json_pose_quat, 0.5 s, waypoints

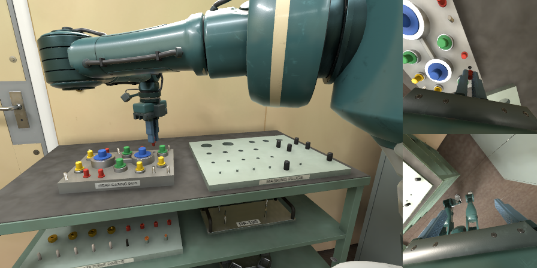R 341 -187 249, 0 0 -100, 0 -100 0, 110. L 300 591 80, 0 0 -100, 99 -11 0, 10. Base. Camera -270 210 292, 90 33 -29, 34 -94 -1
{"right": {"position": [0.341, -0.187, 0.249], "rotation": [0.000, -1.000, 0.001, 0.000], "gripper": 0.110}, "left": {"position": [0.300, 0.591, 0.080], "rotation": [0.000, 0.747, 0.665, 0.001], "gripper": 0.010}, "base": [0.000, 0.000, 0.000]}

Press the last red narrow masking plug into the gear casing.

{"right": {"position": [0.341, -0.187, 0.248]}, "left": {"position": [0.300, 0.590, 0.043], "rotation": [0.001, 0.746, 0.666, 0.000], "gripper": 0.000}}
